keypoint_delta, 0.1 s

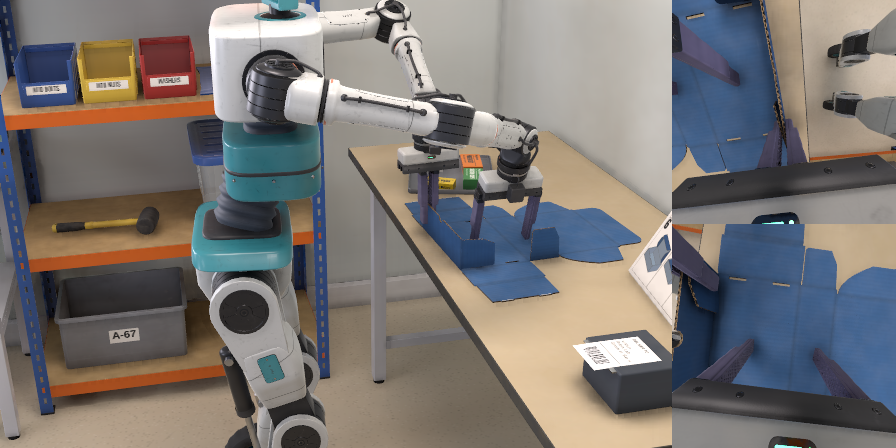R 347 840 1871, -6 97 25, 97 0 22, 110. L 192 819 1934, 2 100 0, -97 2 -23, 8. Base. Camera 857, -1 40 92, 100 2 0

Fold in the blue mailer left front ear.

R499512498506500501497499499 L498501500457499491536500508 B500500500
